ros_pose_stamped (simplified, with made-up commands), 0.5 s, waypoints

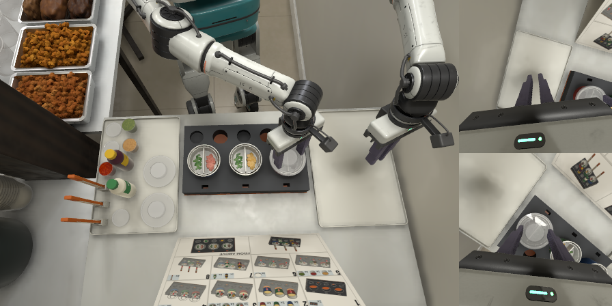R 615 44 113, 17 4 -99, 24 -97 0, 66. L 694 240 168, 26 4 -97, 15 -99 0, 16. Camera 762 -165 807, -29 7 -96, 30 95 -2
right_pose: {position: {x: 0.6152, y: 0.0438, z: 0.1134}, orientation: {x: -0.989, y: -0.122, z: -0.085, w: 0.012}}
right_gripper: {position: 0.0656}
left_pose: {position: {x: 0.6939, y: 0.2396, z: 0.1675}, orientation: {x: -0.988, y: -0.076, z: -0.131, w: 0.010}}
left_gripper: {position: 0.0160}

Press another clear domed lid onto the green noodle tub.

right_pose: {position: {x: 0.5982, y: -0.0110, z: 0.1507}, orientation: {x: -0.995, y: -0.026, z: -0.101, w: 0.003}}
right_gripper: {position: 0.0746}
left_pose: {position: {x: 0.6940, y: 0.2396, z: 0.1672}, orientation: {x: -0.988, y: -0.076, z: -0.131, w: 0.010}}
